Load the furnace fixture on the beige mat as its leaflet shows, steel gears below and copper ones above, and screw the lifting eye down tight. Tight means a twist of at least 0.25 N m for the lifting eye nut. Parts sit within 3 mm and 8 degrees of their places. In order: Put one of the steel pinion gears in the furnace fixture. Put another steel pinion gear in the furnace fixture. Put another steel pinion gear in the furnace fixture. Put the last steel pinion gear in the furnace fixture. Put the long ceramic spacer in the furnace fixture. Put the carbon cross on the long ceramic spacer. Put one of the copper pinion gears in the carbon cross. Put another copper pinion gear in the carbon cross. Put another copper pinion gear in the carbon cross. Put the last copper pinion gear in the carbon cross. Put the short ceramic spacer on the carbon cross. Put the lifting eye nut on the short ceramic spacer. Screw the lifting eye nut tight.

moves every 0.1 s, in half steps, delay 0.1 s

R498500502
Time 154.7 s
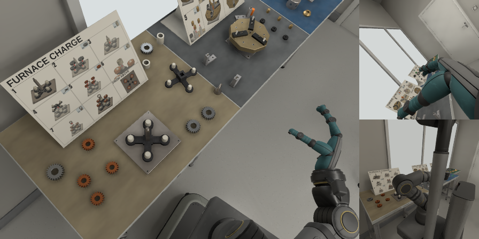C565 R588623309441499581580493559080t513490603i518589604m503590605e530630212

Rm500499500
Ri498500500m500484499
Ri496500500m500463488
Ri496500500m501453468
Ri497500500m502465463
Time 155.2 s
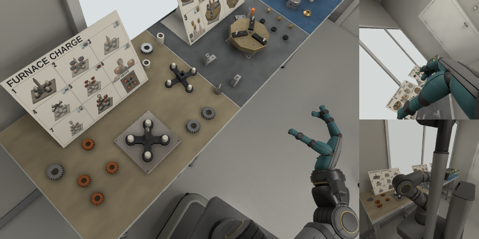C565 R587623309441499580580493559073t513490603i515589604m503562599e530630212

hold
hold
Rm500499494
Rm500500496
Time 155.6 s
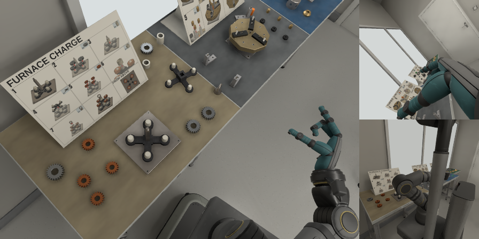C565 R587623309441499580580493559060t513489603i513589604m505536566e530630212

R500502504m500500497
R503508510494500499500
R506522521487502495500
R512542535477502492500
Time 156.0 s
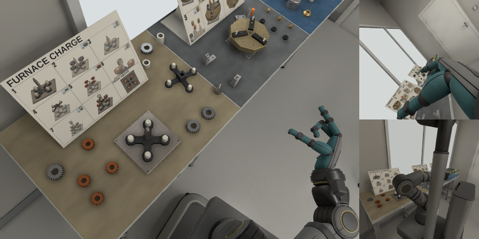C565 R588623310441501581580494559060t513489603i513589604m505536563e530630212

R517564548467502490500e522466534
R523586560458500486500e531456547
R523606568448498484500e541448560
R524626572442496480500e554444569
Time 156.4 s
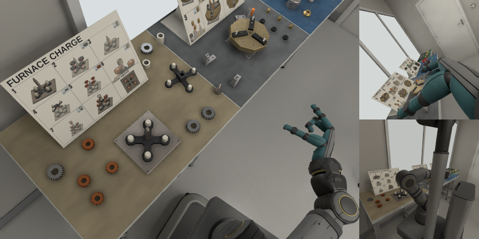C565 R590634317442518579580499559060t513489603i513589604m505536563e534625216

R522646572437490477500e565444577
R518662570433484473500e578448584
R509672565433476473500e590454591
R499676561435468473500e601462596
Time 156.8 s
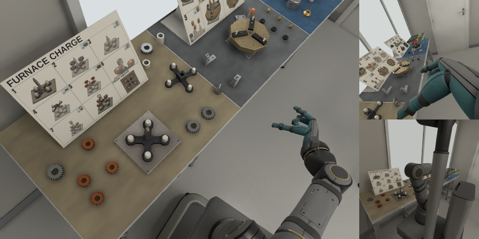C565 R594658328442550564577510563060t513489603i513589604m505536563e543617228

R488676554441460474500e611472597
R473672551449452475500e621484595
R459664549459446478500
R447650548470442483500e630514588
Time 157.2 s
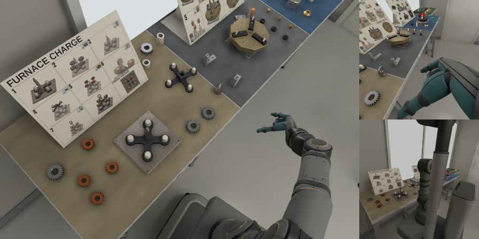C565 R591690336440576527562522575060t513489603i513589604m505536563e565611247

R435632547481440488500e629528580
R427610550491440491500e626540571
R421586555504444496500e621550561
R420564559514450498500e614558552
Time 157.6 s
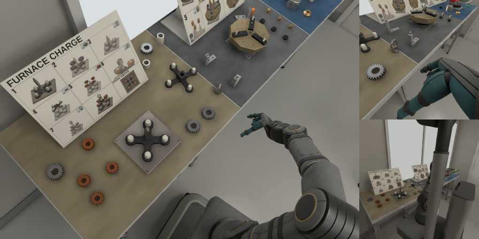C565 R581709342441581500536526589060t513489603i513589604m505536563e584616259

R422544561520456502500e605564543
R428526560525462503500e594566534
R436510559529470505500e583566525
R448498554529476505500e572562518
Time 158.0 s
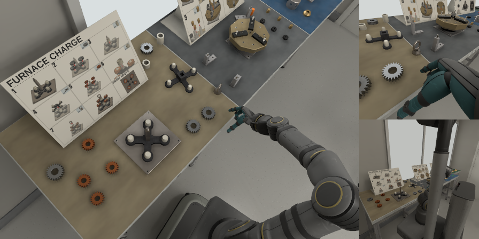C565 R569715351440580496515516598060t513489603i513589604m505536563e600626266

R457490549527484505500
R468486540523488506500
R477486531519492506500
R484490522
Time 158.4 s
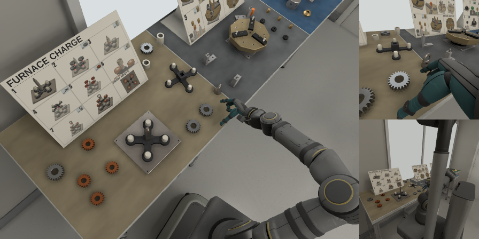C565 R564714358438579501507505600060t513489603i513589604m505536563e606632268

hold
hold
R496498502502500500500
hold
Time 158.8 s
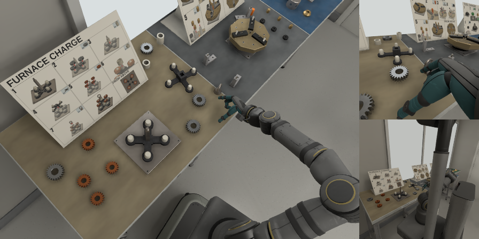C565 R562713360437578503505501600060t513489603i513589604m505536563e609635269

hold
hold
R490488515500512500500t500505501i500496501
R477478531500524500500
R463482546500536500500t500505501i500495501
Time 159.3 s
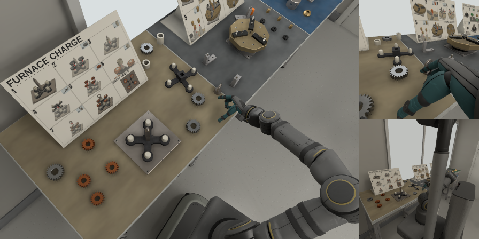C565 R562712360437578504506500600059t513491604i513588604m505536563e608635269

R454494555500542500500t500504501i500495501
R448514556500540500500t500514502i500486502m500500498
R449526550502534498500t500502500i500497500m500500499
R461526532502522498500t500511501i500489501m500500498
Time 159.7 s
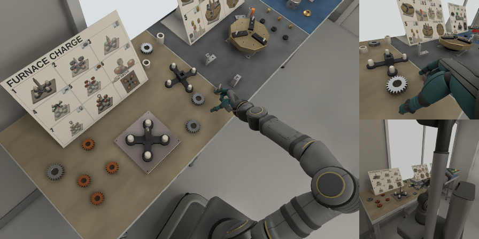C565 R556711368439577516526501597047t513498605i513579606m505536562e602632274

Rt500496499i500505499m500500501
R491506507500506500500t500503500i500497500m500500501
Rt500495499i500507499
hold
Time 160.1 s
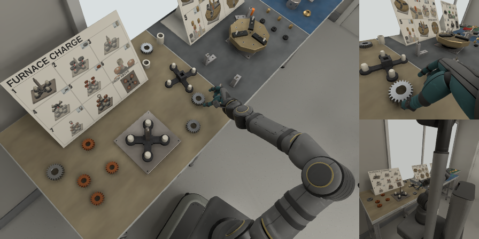C565 R551714372441578522535500594040t513503605i513575606m505536562e599634279

Rt500496499
hold
hold
R485520506t500502500i500498500
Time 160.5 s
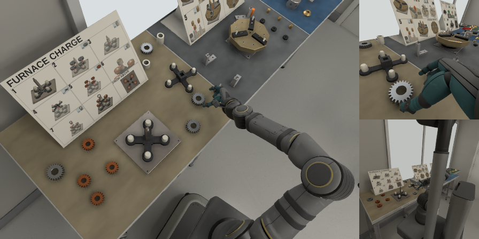C565 R551714373441578522536500593047t513499604i513580606m505536562e599634279

R469538511t499500500i500499500
R457554515t499500500
R455554515t500499500
R467540512
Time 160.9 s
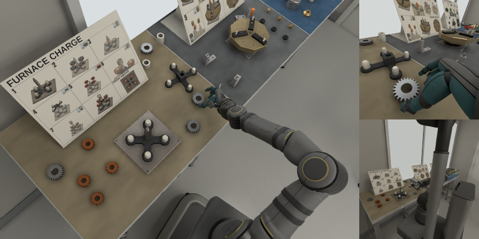C565 R546721374441578522536500593046t512499604i513579606m505536562e599640285

hold
R490510503
hold
hold
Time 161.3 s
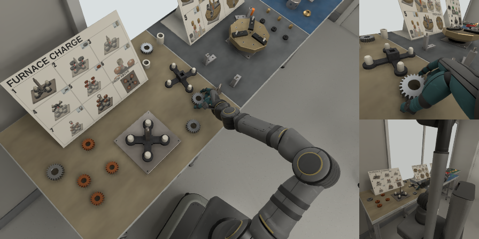C565 R544723375441578522536500593046t512499604i513579606m505536562e599642287

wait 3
Rt500505500i499496500
hold
Rt500505500i500497500
Rt500504500i500497500
Rt500504500i500497500
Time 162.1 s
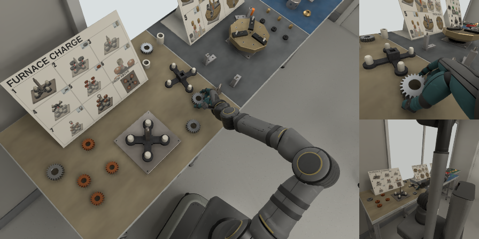C565 R544724375441578522536500593038t513505604i512574606m505536562e599642287

Rt500504500i500497500
Rt500499500i500497500
Ri500501500
Rt501508500i501494500m500500499
Rt501517499i501485499m500500497
Rt501523497i502478497
Rm500500497
R495486494t501523496i502477496m500500497
R486462483500496500500
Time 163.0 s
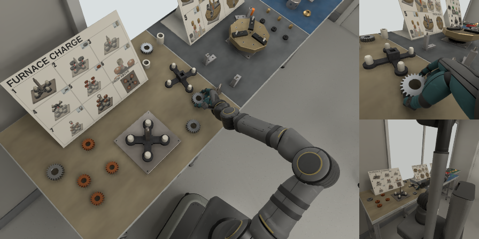C565 R544724375441578522536500593033t513508604i513571605m505537559e599642287

R472442463502488500500m500500497
R453436439502474500500
R441442422500464498500
R434454413500458498500t503523497m500500498
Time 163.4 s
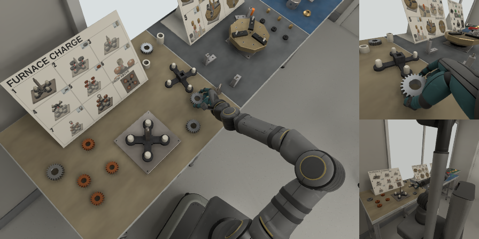C565 R540717371440577520531499595033t512508604i513571605m505537556e598636283

R432466411500454500500
R432474411500452500500
R434480413500452500500m500501499
R432482413498452500500
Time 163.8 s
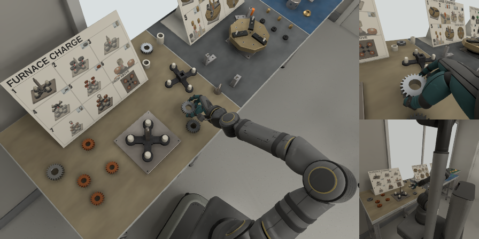C565 R530711356438578506508499600033t512508604i513570605m505537554e598631276

R430486411498452500500
R425488406500452500500
R430496409500458500500
R437504418500468500500
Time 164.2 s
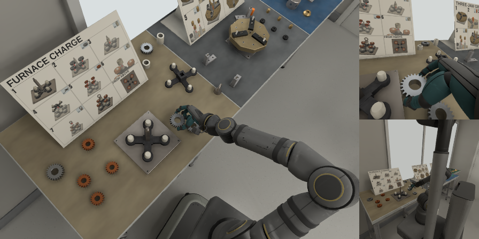C565 R520708342438578489482499598034t512508604i513570605m505538553e599630273

R453510439500478500500
R472508463
hold
hold
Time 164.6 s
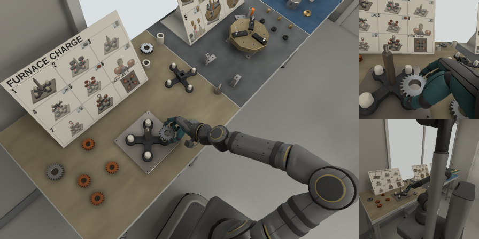C565 R512709330441578481468499595034t512507604i513570605m505538553e599630274

hold
hold
hold
R494506501
R492514499
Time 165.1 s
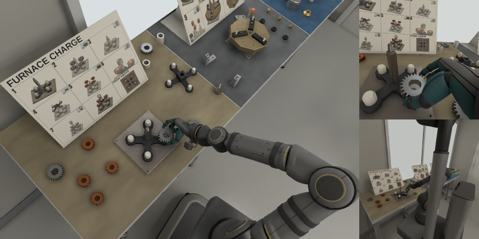C565 R511710329441578480468499595034t512508604i513570605m505538553e600631274

R492522501
R496528500
R498530500
R498532500
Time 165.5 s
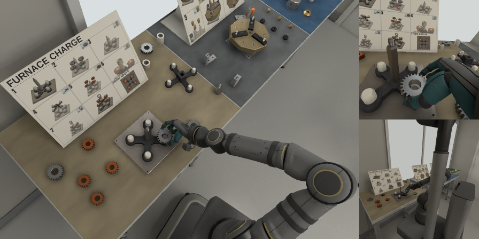C565 R510713329441578480467499595034t512507604i513570605m505538553e600633277

R500530500
R498526500
hold
hold
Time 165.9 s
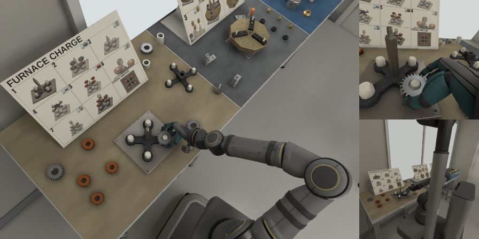C565 R510718329441578480467499595034t513507604i513570605m505538553e602637280

hold
hold
R498500500
hold
hold
hold
R498500500
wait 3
Rt501523497i502480497m500500499
R498502500t500511499i501490499
R498504500t500499500i499500500m500500501
Ri500501500m500500501
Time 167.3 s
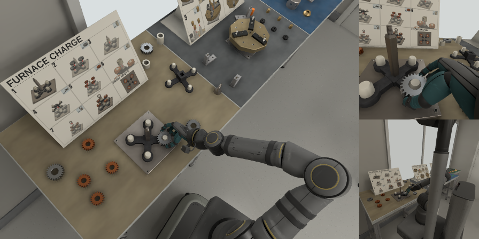C565 R510718329441578480467499595034t513507604i513571605m505538552e602637280

R498504502t500498500i500501500
Rt500498500i500501500
Rt500497500i500503500
Rt500492500i500508500m500499503
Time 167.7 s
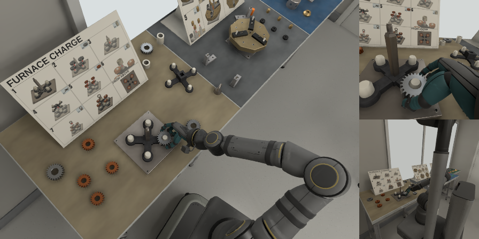C565 R510718329441578480467499595039t513504604i513573605m505538553e602638280

Rt499494500i500507500m500500505
Rm500500505
Rm500500505
Rt500501500m500499504
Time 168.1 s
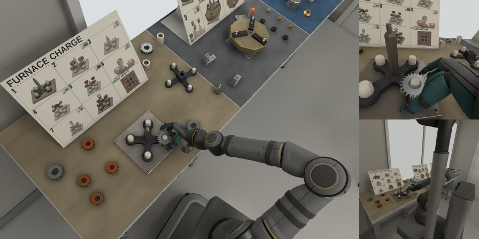C565 R510718329441578480468499595048t513498604i512580605m505537558e602638281

R498498500
R498494500m500500502
R498490500
R498468500
R494436501
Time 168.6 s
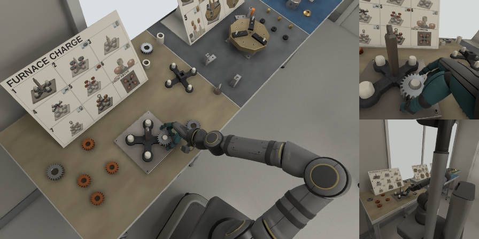C565 R510717329441578480468499595047t513499604i512580605m505536562e601636279

R483404496498498502500
R467382490
R442384480498496502500
R414398471498494500500
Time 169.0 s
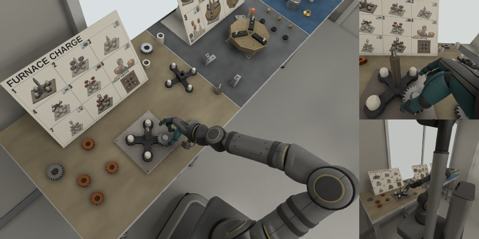C565 R508705329440578480467499594047t513499604i512580605m505537562e597628272

R389426464500492500500
R371456460
R362484457500492502500
R358508455
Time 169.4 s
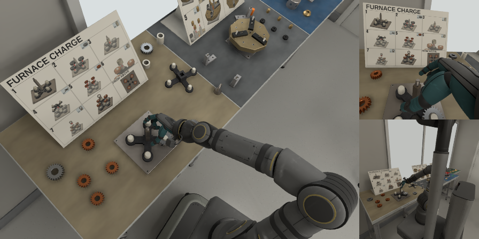C565 R491691323441578478464500593047t513499604i512580605m505537562e580617267

R360524455498494502500
R361538457500494502500
R362546457500494502500
R364552456500494500500
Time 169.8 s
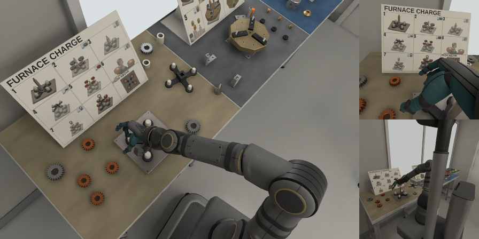C565 R472694316441577475461500592047t513499604i512580605m505537562e569618272

R364554456500494500500
R366556456500494500500
R367560458500494500500
R369562458500494500500e386560523
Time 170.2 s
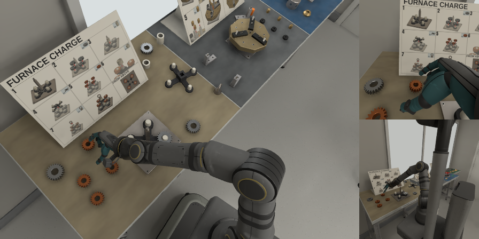C565 R451702309442576472457500590047t513499604i512580605m505537562e552623278

R379562459e395564515
R395560463e408562508
R425548474502498500500e432550503
R456530485e460532502
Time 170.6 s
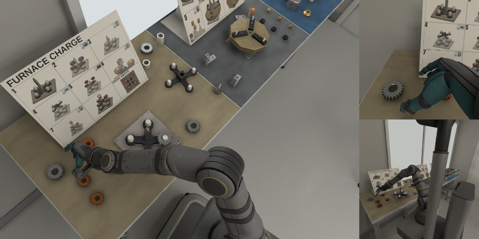C565 R431710302442576470455501589047t513499604i512580605m505537562e535632280

hold
hold
hold
hold
